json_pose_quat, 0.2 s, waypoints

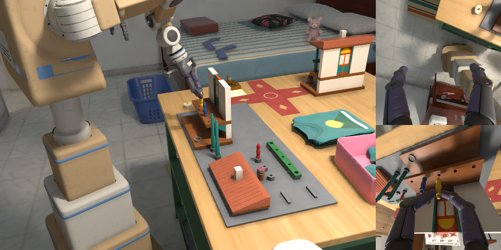R 447 -146 947, 31 -28 -91, 66 75 -1, 7, tips 0 -11 145, 0 12 146. L 358 309 1109, 0 0 -100, 0 -100 0, 126, tips 0 75 146, 0 -74 147. Base. Camera -228 -1121 1457, 47 75 -47, 82 -56 -7
{"right": {"position": [0.447, -0.146, 0.947], "rotation": [0.201, 0.346, 0.913, -0.080], "gripper": 0.007, "thumb": [0.000, -0.011, 0.145], "index": [0.000, 0.012, 0.146]}, "left": {"position": [0.358, 0.309, 1.109], "rotation": [0.001, 1.000, 0.000, -0.001], "gripper": 0.126, "thumb": [0.000, 0.075, 0.146], "index": [0.000, -0.074, 0.147]}, "base": [0.000, 0.000, 0.000]}

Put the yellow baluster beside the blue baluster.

{"right": {"position": [0.448, -0.146, 0.940], "rotation": [0.202, 0.345, 0.913, -0.078], "gripper": 0.000, "thumb": [0.000, 0.003, 0.138], "index": [0.000, -0.011, 0.135]}, "left": {"position": [0.358, 0.310, 1.109]}}
